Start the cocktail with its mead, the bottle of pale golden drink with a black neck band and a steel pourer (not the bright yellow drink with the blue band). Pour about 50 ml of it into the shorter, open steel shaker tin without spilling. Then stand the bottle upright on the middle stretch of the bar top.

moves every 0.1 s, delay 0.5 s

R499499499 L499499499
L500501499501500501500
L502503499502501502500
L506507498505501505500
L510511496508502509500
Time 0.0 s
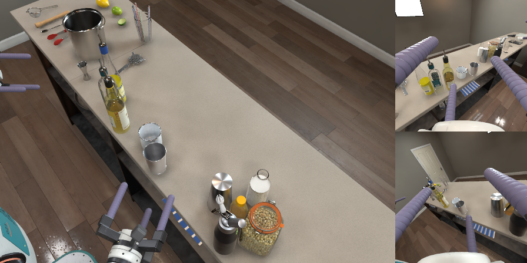C554 R466689342524507597588456481116e426759220 L365692446600507505506479402116e228752451

L513515495510502512500
L514517495512503513500
L514518495512503513500
R498499499 L514518495512502514500
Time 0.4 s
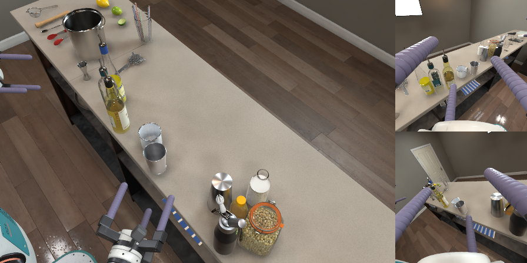C554 R466689341524507597588456481116e426759220 L366693446599510504506482402116e229752452

L514518496512502514500
L514518496512503513500
L514517496511503513500
L513517496512502514500
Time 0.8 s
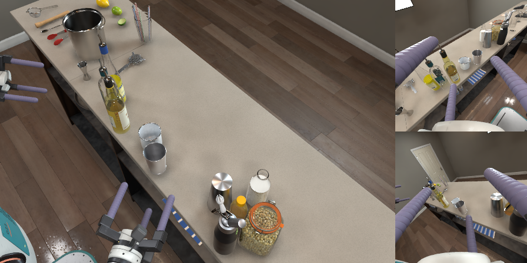C554 R467689342524507597588456481116e426759220 L372700444596527503504499400116e235745458

L513517496512502514500
L513517497512503513500
L513517497512503513500
L512517497512503514500
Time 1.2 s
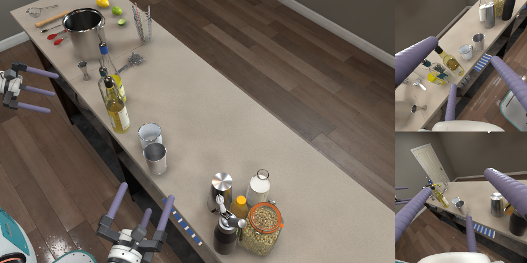C554 R467689342524507597588456481116e426759220 L379709442589545506498518402116e244736465

L511516498512502514500
L512516498512502513500
L512515498512503513500e533479503
L511515499512503513500
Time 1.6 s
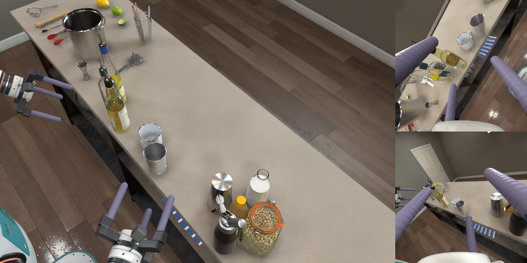C554 R467689341524507597588456481116e426759220 L385717441578561512488534407116e257727470

L510516499512502513500
L510515499512502513500
L510514499512503513500
L510514500512503513500
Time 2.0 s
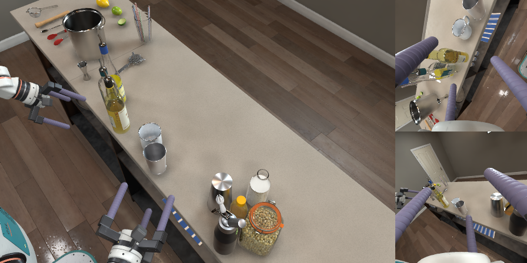C554 R467689341524507597588456481116e426759220 L391724440565573522475547415116e270716472

L509514500512503514500
L509513500512503513500
L509512501512502513500
L508512501512502513500
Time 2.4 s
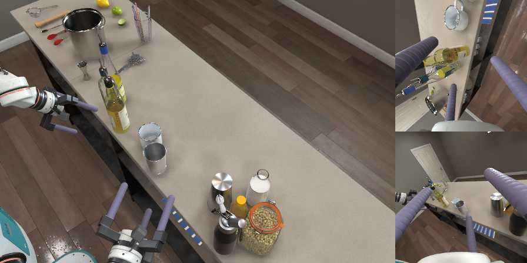C554 R467690341524507597588456481116e426759220 L397731440550580533461555426116e284707472

L508512501512503513500
L508512501512503513500
L508511502512503513500
L507510502512503513500
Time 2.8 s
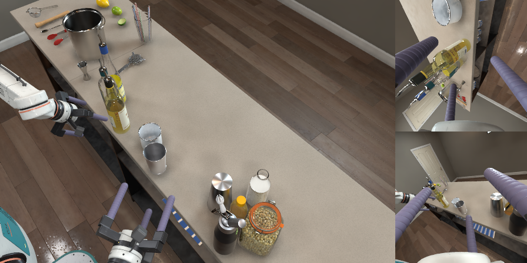C554 R467690341524507597588456481116e426759220 L402738440535581546446558439116e297696467

L507510502512503513500
L507510502512503513500
L507509503511503513500
L506508503512503513500
